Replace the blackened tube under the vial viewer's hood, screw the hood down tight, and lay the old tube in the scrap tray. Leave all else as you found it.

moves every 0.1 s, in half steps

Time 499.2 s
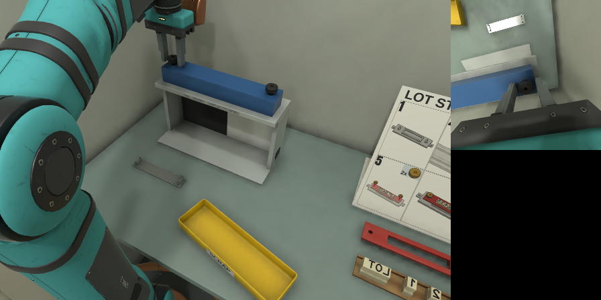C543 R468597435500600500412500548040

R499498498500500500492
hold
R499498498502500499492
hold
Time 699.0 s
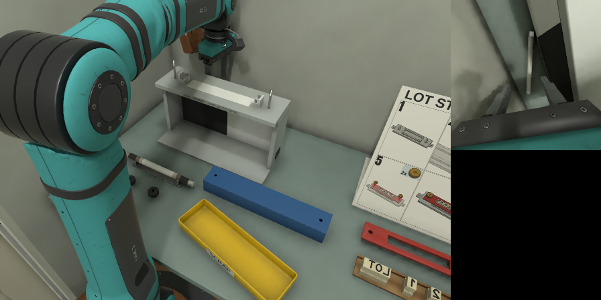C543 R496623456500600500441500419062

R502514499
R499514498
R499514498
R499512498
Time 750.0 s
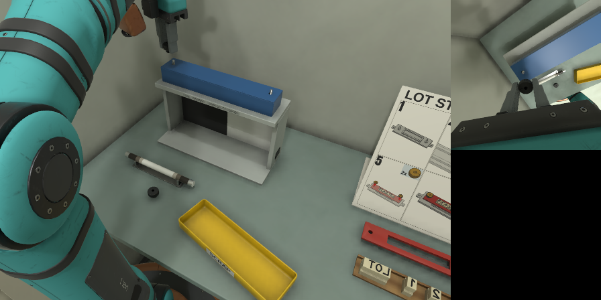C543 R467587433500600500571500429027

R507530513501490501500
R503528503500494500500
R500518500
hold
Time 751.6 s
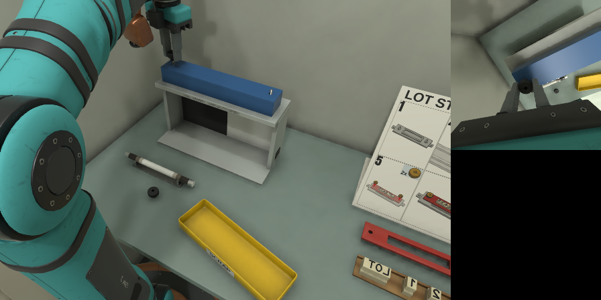C543 R468593435500600500574500433027

R499504499
R499504499
R500504497
R500504497
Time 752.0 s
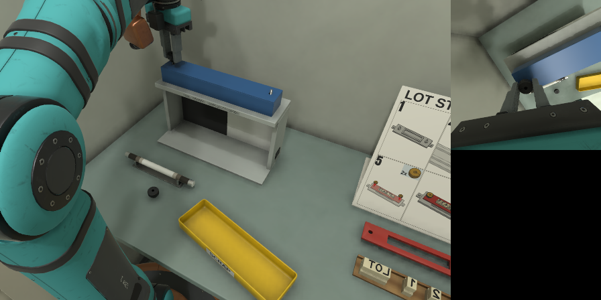C543 R468594435500600500574500433027

R500504497
hold
R501504499
hold
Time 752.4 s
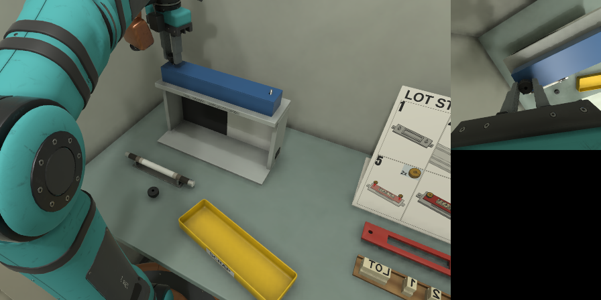C543 R468595435500600500574500433027

R500504497
R500498497
hold
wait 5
R500498497500512500500
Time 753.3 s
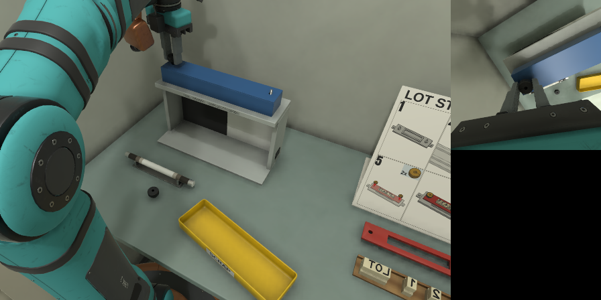C543 R468596435500600500574500433027

R500500497500526500500
R500500497500548500500
R501500499500566500500
R501500498500580500500
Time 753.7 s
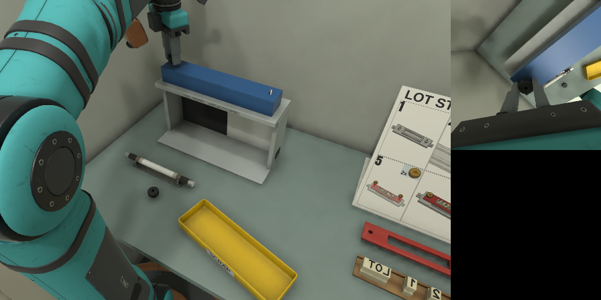C543 R468596435500600500552500415027

R501500498500590500500
R501500498500596500500
R501500498500600500500
R500500498500600500500
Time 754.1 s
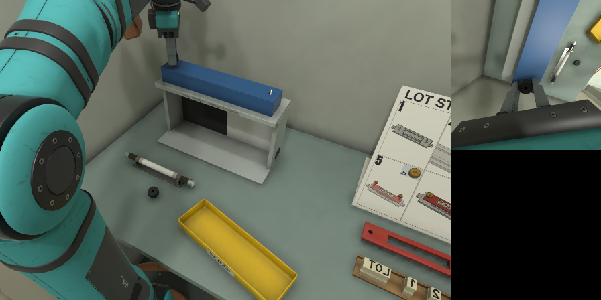C543 R468596435500600500501500400027

R502500498500600500500
R502500500502600500500
R502500500502600500500
R502500499500600500500
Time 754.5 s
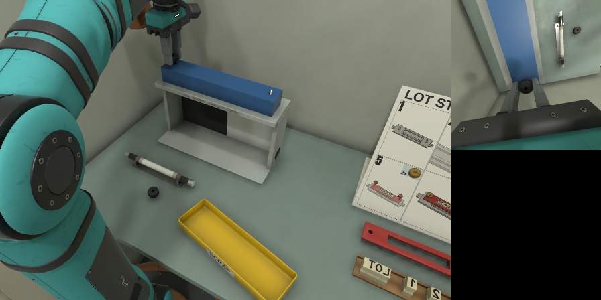C543 R468596435500600500447500415027

R502500499500600500500
R502500499502600499500
R501500499501600499500
R502500497500600500500
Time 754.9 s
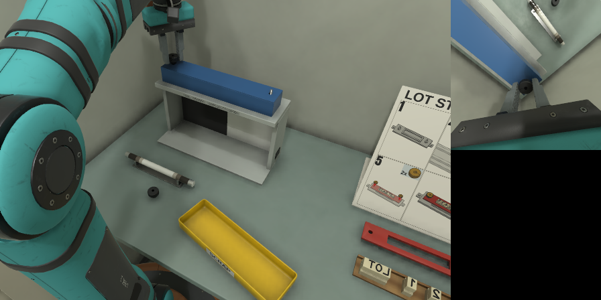C543 R468596435500600500409500458027

R504500497500600500500
R503500497501600498500
R503500497500600498500
R502500498500600498500
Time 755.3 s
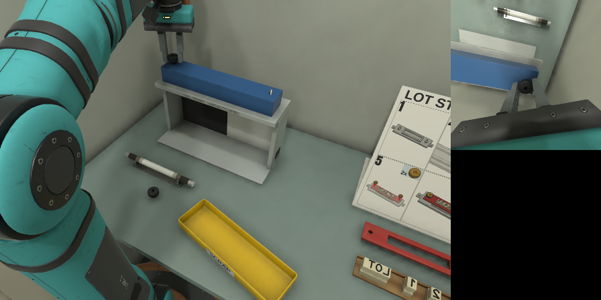C543 R468596435500600500401500514027

R502500498500600500500
R504500497500600500500
R503500497499602498500
R503500496499602498500
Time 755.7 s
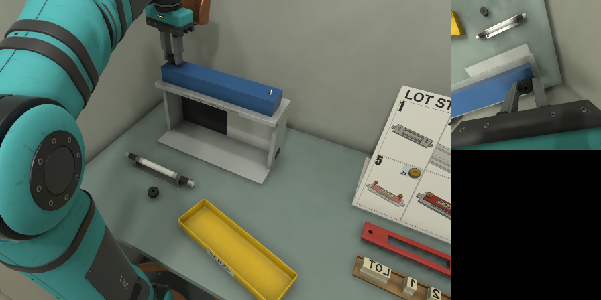C543 R468596435500600500424500565027

R502500496499600498500
R501500496500600500500
R502498497500600500500
R502500496498600499500
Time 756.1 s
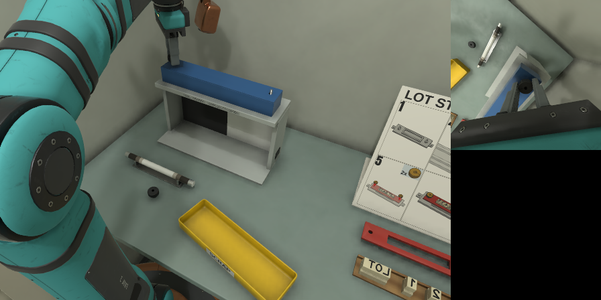C543 R468596435500600500472500596027

R501500496498600499500
R501500496500600500500
R500500496500600500500
R502500496500600500500
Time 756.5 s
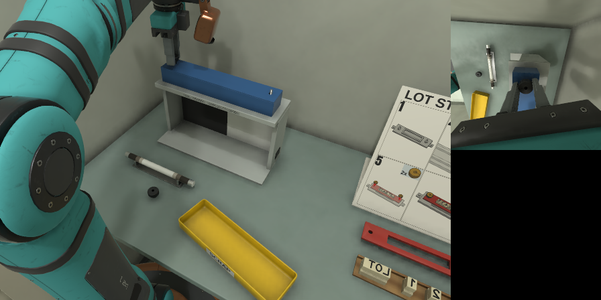C543 R468596435500600500528500596027

R501500496498600500500
R500500496498596501500
R500500496500592500500
R500500497500580500500
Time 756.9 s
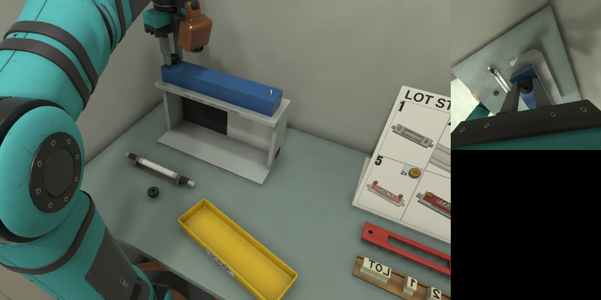C543 R468596435500600501574500567027

R500500497499566501500
R501498496499546502500
hold
hold
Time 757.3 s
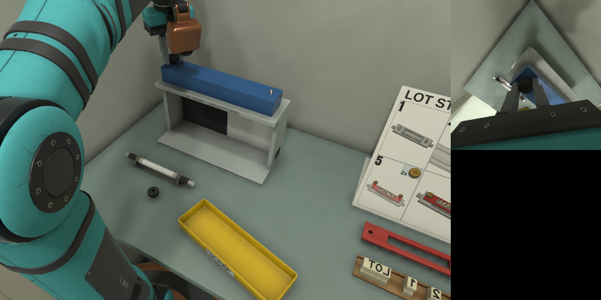C543 R468596435500600500588500547027

hold
hold
R501498498500500500500
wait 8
R501498498500500500514
R501498498500500500511
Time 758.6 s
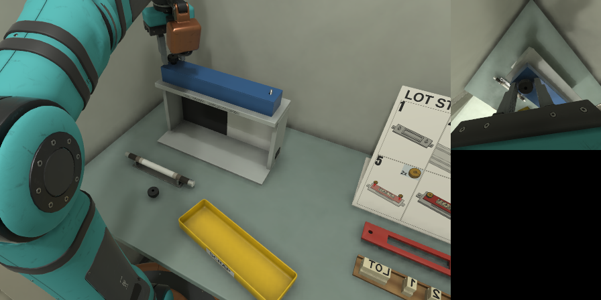C543 R468596435500600500589500546041

hold
hold
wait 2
R499498497500484500500
R498498499500468500500
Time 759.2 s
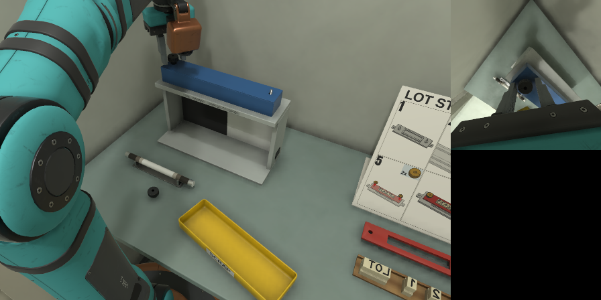C543 R468596435500600500588500548038

R498498499500446500500
R498498499500428500500
R500498497500408500500
R500498497500392500500
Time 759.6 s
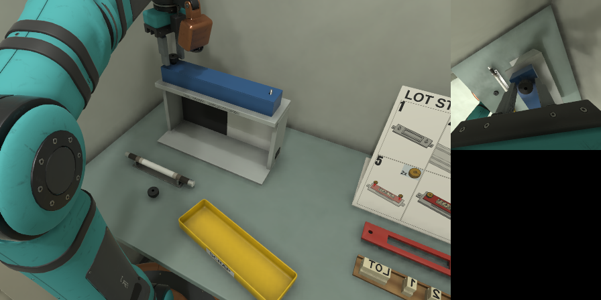C543 R468596435500600500564500577038

R500498497500382500500
R499498498500378500500
R499498498500376500500
R500498498500376500500
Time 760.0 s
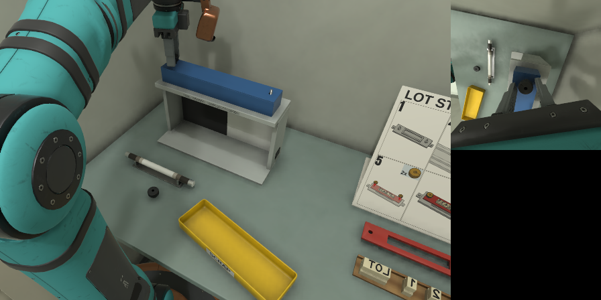C543 R468596435500600499501501600038

R500498498502376500500
R500498498502376500500
R499498497502376501500
R499498497500376500500
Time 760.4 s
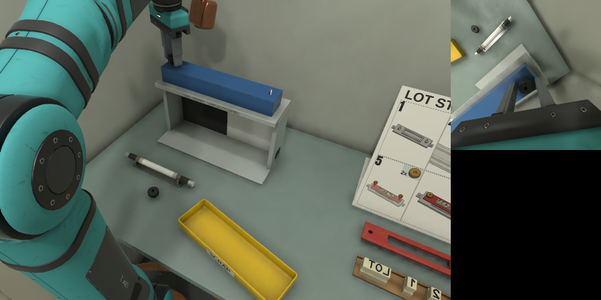C543 R468596435500600500435500576038

R500498497500376500500
R500498497500376500500
R501498497500376500500
R499498498500376500500
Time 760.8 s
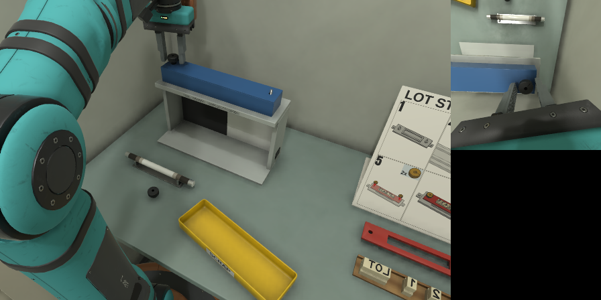C543 R468596435500600500401501515038

R500498498500376500500
R500498498500376500500
R500498498500376502500
R501498498499376502500
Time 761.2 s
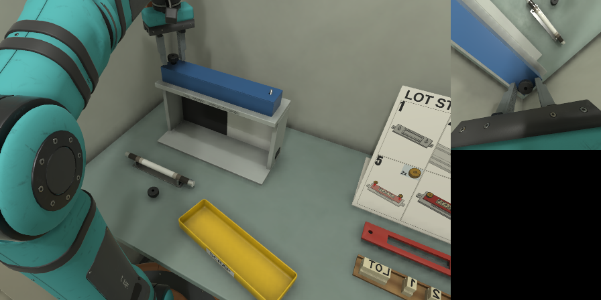C543 R468596435501600500416501446038

R501498498500376500500
R500498497500376500500
R500498497500376500500
R499498498500376500500
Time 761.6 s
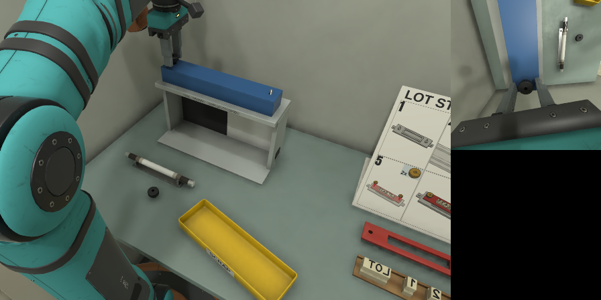C543 R468596435501600500472500404038

R499498498500376500500
R500498498500378500500
R500498498500388500500
R500498498500402500500
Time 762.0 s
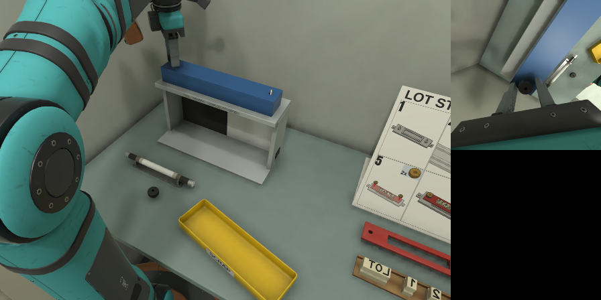C543 R468596435500600501540500408038

R499498497500422500500
R499498497500440500500
R498498499500462500500
hold
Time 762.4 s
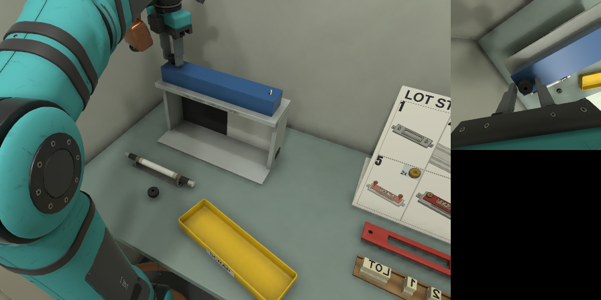C543 R468596435500600501572501431038

hold
hold
hold
R500498497500500500496
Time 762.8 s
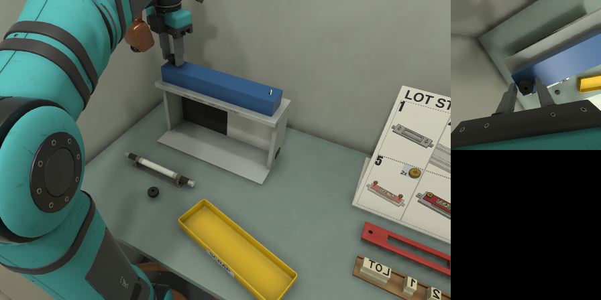C543 R468596435500600501574501433038

hold
R500498497500500500496
hold
R500498497500500500496
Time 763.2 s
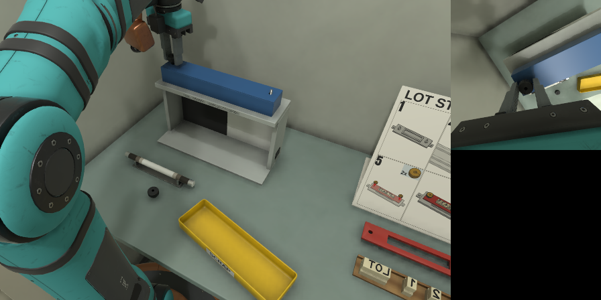C543 R468596435500600501574500433030

hold
R500498497500500500496
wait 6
R500498497499508499500
R500498497500520500500
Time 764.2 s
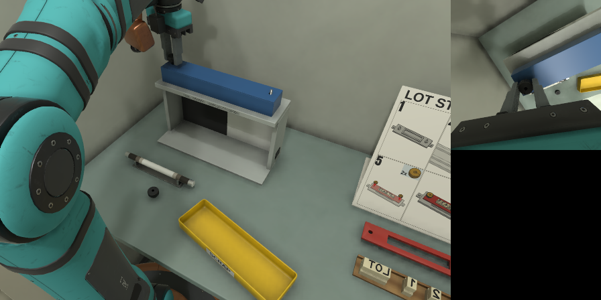C543 R468596435500600501573501432027

R500498497500530500500
R500498497500536500500
R500498497500540500500
R500498497500540500500
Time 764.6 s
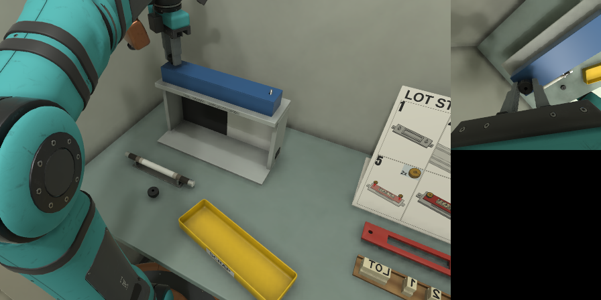C543 R468596435500600501559501420027

R501498498500540500500
R501498498500540500500
R501498498500540500500
R501498498500540500500
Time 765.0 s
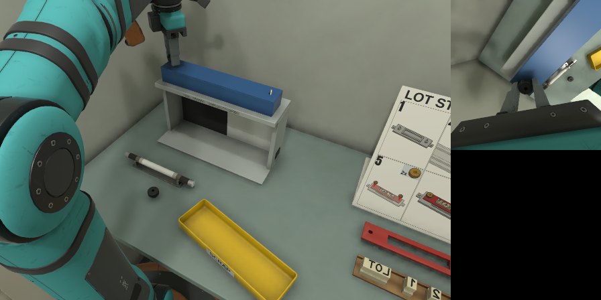C543 R468596435500600501539501408027

R499498497500540500500
R499498497500540500500
R501498498500540500500
R500498498500540500500
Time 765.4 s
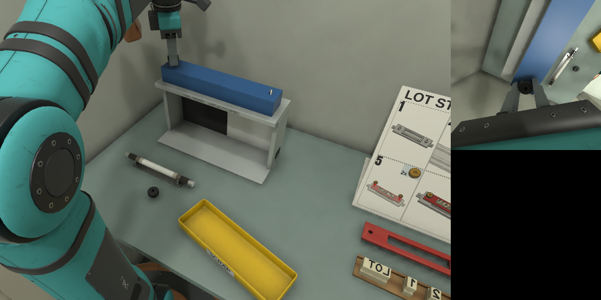C543 R468596435500600501517501401027

R500498498500540500500
R500498498500540500500
R500498498500540500500
R500498498500540500500
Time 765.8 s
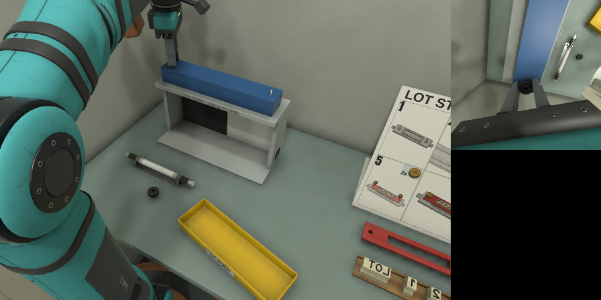C543 R468596435500600501497501400027

R500498498500534500500
hold
R500498498500510500500
hold
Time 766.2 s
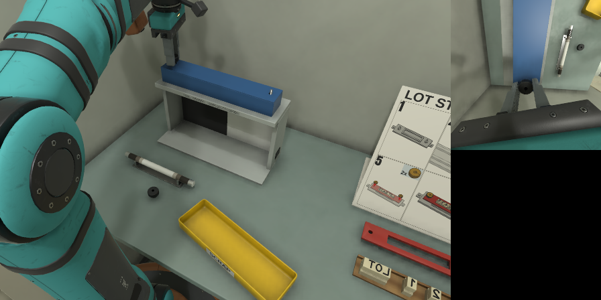C543 R468596435500600501479501402027

hold
hold
R500498498500506500500
R500498498500532500500
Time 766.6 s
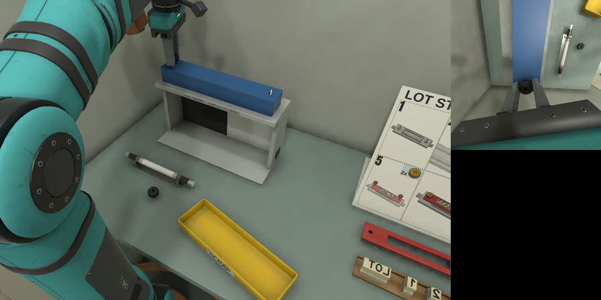C543 R468596435500600501477501403027

R500498498500564500500
R499498498501588502500
R499498498501600502500
R499498498501602502500
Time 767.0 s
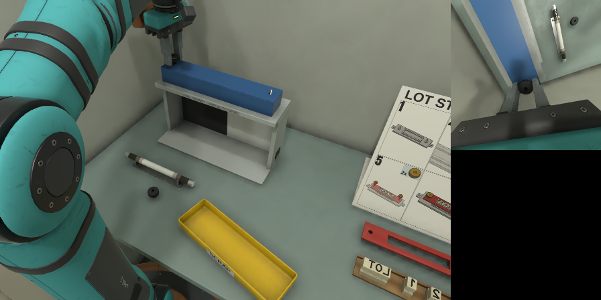C543 R468596435500600501434501425027

R499498498500604500500
R500498497500604500500
R500498497500604500500
R499498497500602500500
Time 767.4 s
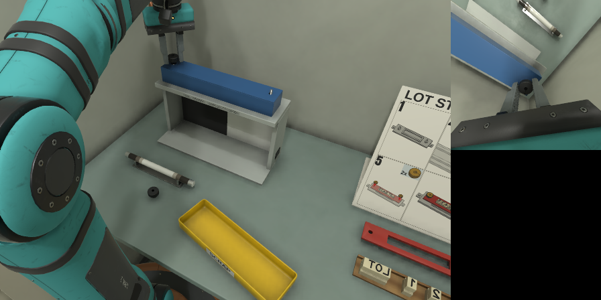C543 R468596435500600500403500475027

R501498498500602500500
R500498498500602500500
R500498498500604502500
R500498498500604502500
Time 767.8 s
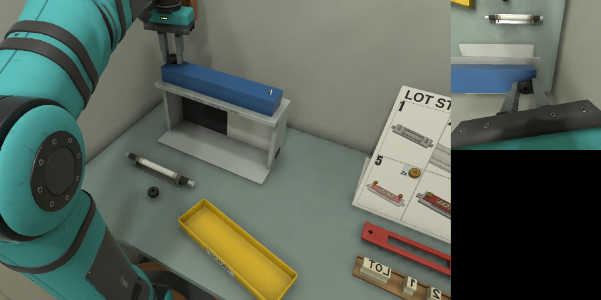C543 R468596435500600500406500534027

R499498498500604500500
R499498498500602500500
R499498498500602500500
R500498497500602500500
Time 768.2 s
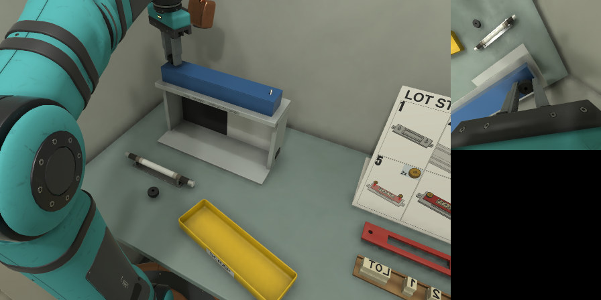C543 R468596435500600500441500580027

R500498497500604500500
R499498497500604500500
R499498497502604501500
R501498498502602501500
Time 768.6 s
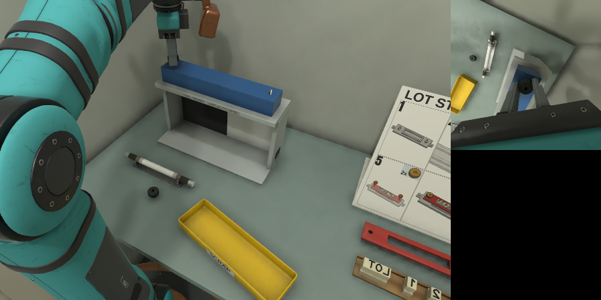C543 R468596435500600500496500600027

R500498498500602500500
R500498498500602500500
R500498498500604500506
R499498498500604500500
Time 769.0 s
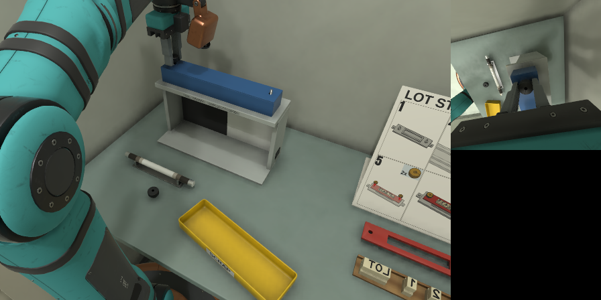C543 R468596435500600500553500585027

R499498498500604500500
R499498498500598500500
R500498497500570500500
hold
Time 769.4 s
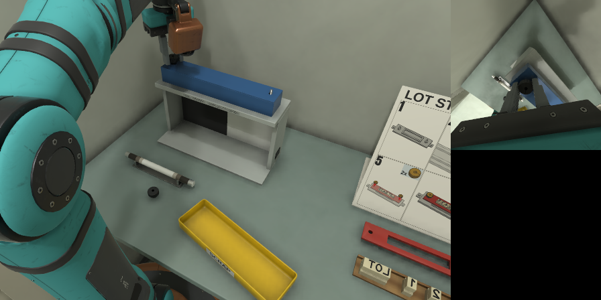C543 R468596435500600500587500549027

hold
hold
hold
hold
R499498497500500500515
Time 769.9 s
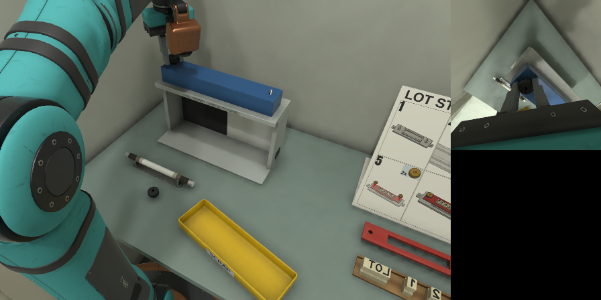C543 R468596435500600500588500547027

hold
hold
hold
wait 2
R501498498500480500500
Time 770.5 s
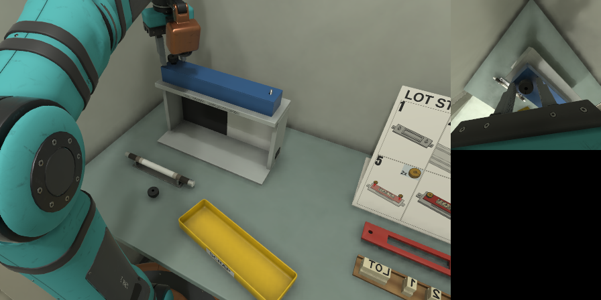C543 R468596435500600500588500547042

R501498498500442500500
R501498498500408500500
R498498499500388500500
R499498499500382500500
